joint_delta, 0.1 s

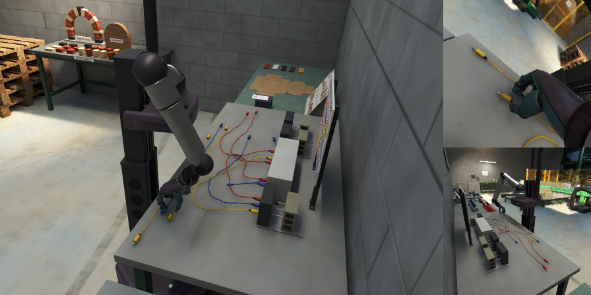R joints 85 66 29 109 108 -64 3, 135 -324 43, 0 0 -100, -100 7 0, 25, tips 15 27 124, 24 67 125, 6 67 125, -10 40 66, -22 39 60. Torso joints 865. Base. Camera 400 -1215 855, -9 86 -51, 99 13 5

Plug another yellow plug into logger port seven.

R498529493487481505513501t500500500i500499500m500500500r500500499l500500500 T501 B500500500
